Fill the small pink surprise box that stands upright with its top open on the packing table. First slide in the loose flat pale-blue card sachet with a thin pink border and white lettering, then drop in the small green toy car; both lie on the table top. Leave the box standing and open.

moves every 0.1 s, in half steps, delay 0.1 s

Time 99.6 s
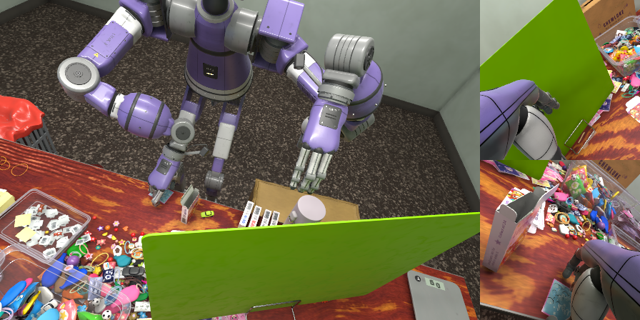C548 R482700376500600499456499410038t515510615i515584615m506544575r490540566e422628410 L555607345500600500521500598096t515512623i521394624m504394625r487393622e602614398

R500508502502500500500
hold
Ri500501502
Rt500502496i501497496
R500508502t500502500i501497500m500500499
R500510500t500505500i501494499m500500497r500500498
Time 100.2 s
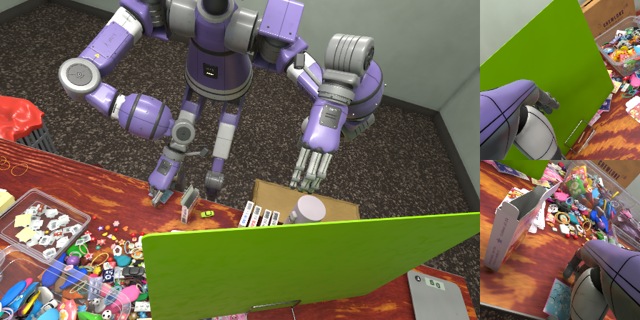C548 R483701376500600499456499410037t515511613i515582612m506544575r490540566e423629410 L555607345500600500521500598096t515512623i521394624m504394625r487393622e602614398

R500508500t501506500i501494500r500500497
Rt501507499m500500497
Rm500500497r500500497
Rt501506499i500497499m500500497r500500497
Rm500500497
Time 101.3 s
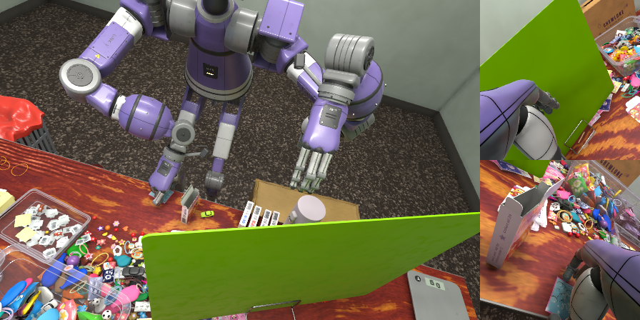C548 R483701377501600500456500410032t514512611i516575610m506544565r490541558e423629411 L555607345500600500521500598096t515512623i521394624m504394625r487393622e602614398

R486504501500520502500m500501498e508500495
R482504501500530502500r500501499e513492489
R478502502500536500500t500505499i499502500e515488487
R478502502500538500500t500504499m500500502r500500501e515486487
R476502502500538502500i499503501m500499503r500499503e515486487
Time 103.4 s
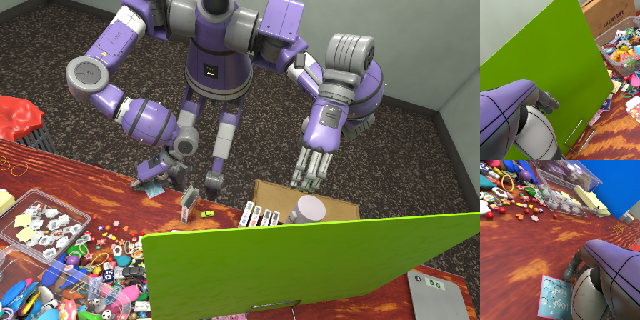C548 R471701382500600500405500468035t509510612i516575609m506544569r490541561e429624406 L556607345500600500521500598096t515512623i521394624m504394625r487393622e602614398

R502492506t504498507i499507509m500500505r500499505e502486494
R504494506i499510508
R500494506t503498503i499511506
R498490506i499511504
R496478506502504496500i500510503
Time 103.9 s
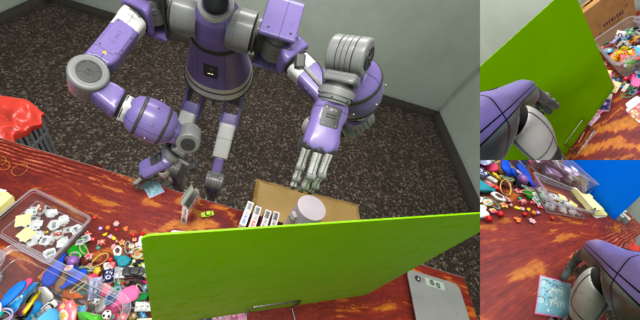C548 R472699383500600499405500469042t514507619i515585620m506544574r490540566e429621404 L555607345500600500521500598096t515512623i521394624m504394625r487393622e602614398

R498466506503508490500i500503501
R497468512508516479500i500497499
R494478521511526467500
R488490527512536455500
R484500529512540447500i500499499
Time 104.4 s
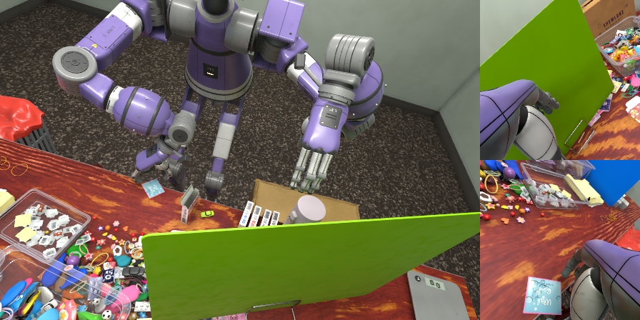C548 R471692387519598504403519484043t515507619i515587620m506544574r490540566e417620410 L555607345500600500521500598096t515512623i521394624m504394625r487393622e602614398

R480508532507542443500
R479512532503542444500
R476518530499542442500
R478522526495542442500
R478526524489544443500
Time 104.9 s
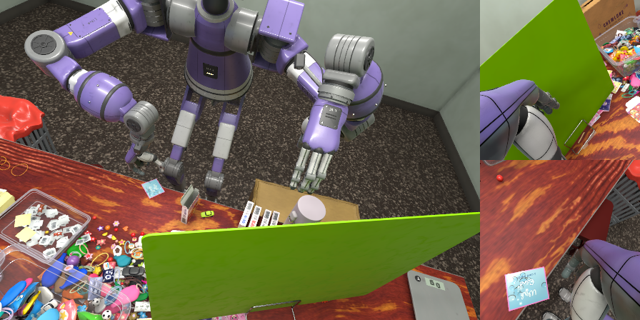C548 R468694394564576491426565519043t515507619i515587619m506544574r490540566e393624435 L555607345500600500521500598096t515512623i521394624m504394625r487393622e602614398

R480526522486544445500
R484526519480542445500
R489526513476542450500
R496526506474542452500
R504524502475536460500
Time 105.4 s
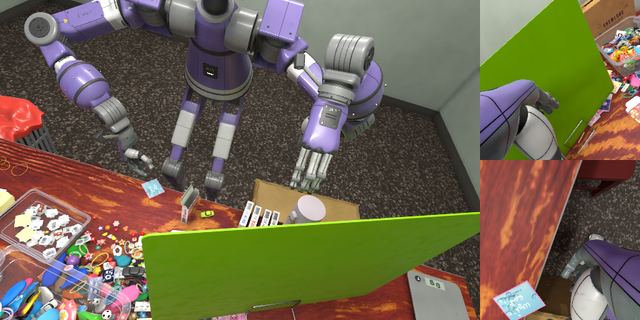C548 R465699397581535452475593525043t515507619i515587619m506544574r490540566e384627461 L555607345500600500521500598096t515512623i521394624m504394625r487393622e602614398

R510518497480526472500
R512512495489516483500
R510506495495506490500
hold
R500502500498500500500
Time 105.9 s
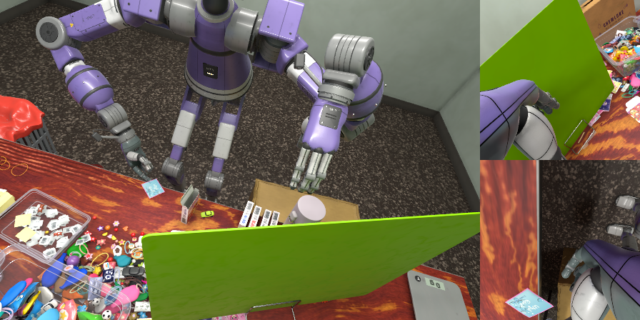C548 R466702395576512437497599516043t515507619i515587619m506544574r490540566e386632466 L555607345500600500521500598096t515512623i521394624m504394625r487393622e602614398

hold
hold
R513500489t500502497i500497496
R526498478502502500500t501509488i501491488
R532500473t501512488i501488489e516524475
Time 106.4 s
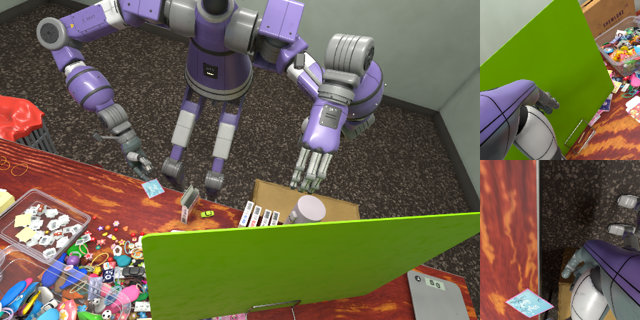C548 R468702394576512436497599515040t515508617i515584617m506544574r490540566e387635465 L555607345500600500521500598096t515512623i521394624m504394625r487393622e602614398

R532500473t501511491i501489493
R524500478500500502500t500506499i500499500
R515500485t500502499i500497499m500500499r500500499
R507500491t500499499i500497499m500500501r500500499
Rt501502499i501496499m500500501r500500499
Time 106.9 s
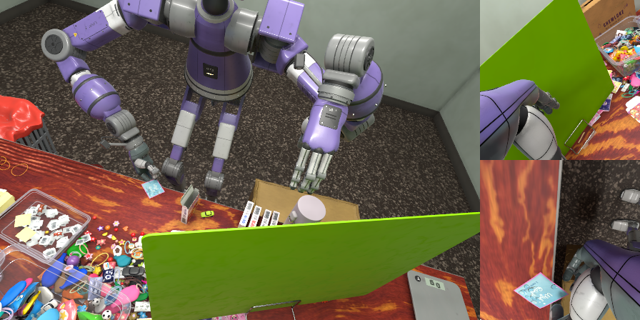C548 R474702388576513436496599516023t516521607i516574608m506544574r490540566e391639460 L555607345500600500521500598096t515512623i521394624m504394625r487393622e602614398

Rm500500501r500500501
Rt501503500i500499500r500500501
Rt500500499i500497500m500500499
Rt500501500i500498500
Rt500503500i500495500
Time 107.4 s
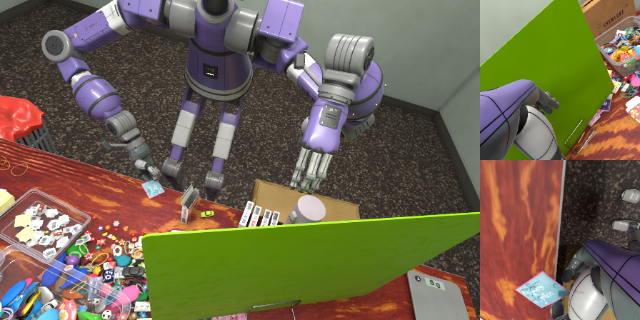C548 R474702388576513436496599516018t517523606i517569608m506544574r490540566e391639460 L555607345500600500521500598096t515512623i521394624m504394625r487393622e602614398

Ri501495500
Rt501504500i501495500
Rt501504500i501495500
Ri500495500
Rt500503500i500495500
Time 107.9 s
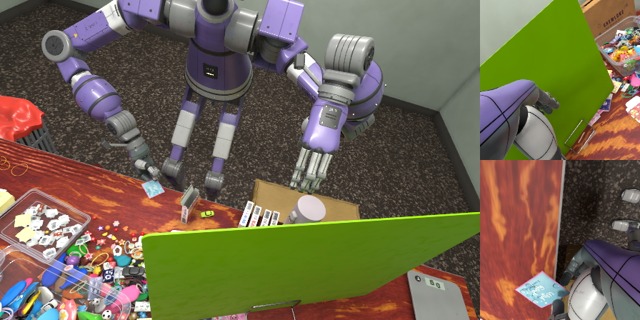C548 R474702388576513436496599516010t518528606i518562608m506544574r490540566e391639460 L555607345500600500521500598096t515512623i521394624m504394625r487393622e602614398

Rt500503500i500495500
Rt500504500i501495500
Rt500504500i501495500
Rt500504500i501495500
Rt500504500i500495500
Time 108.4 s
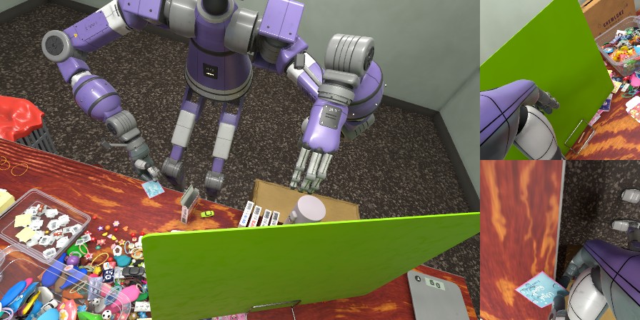C548 R474702388576513436496599516001t518533607i519555608m506544574r490540566e391639460 L555607345500600500521500598096t515512623i521394624m504394625r487393622e602614398

Rt500504500
hold
Rt500504500
Rt500501499i501497498r500500499
Rt500504497i501494496m500500498r500500497
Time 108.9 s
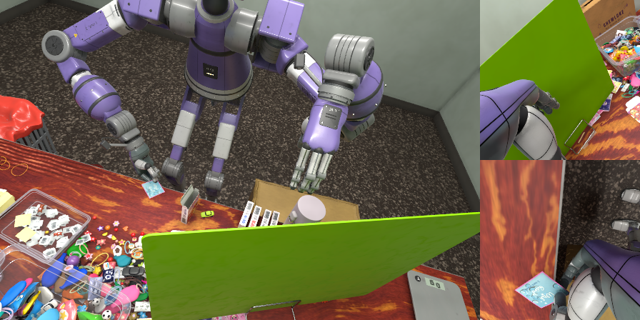C548 R474702388576513436496599516000t518537607i519552609m506544574r490540566e391639460 L555607345500600500521500598096t515512623i521394624m504394625r487393622e602614398

Rt501507495i502490494m500500497
Rt501508495m500500497r500500497
Rt501509495i502491494m500500497r500500497
Rm500500497
Rm500500497r500500497
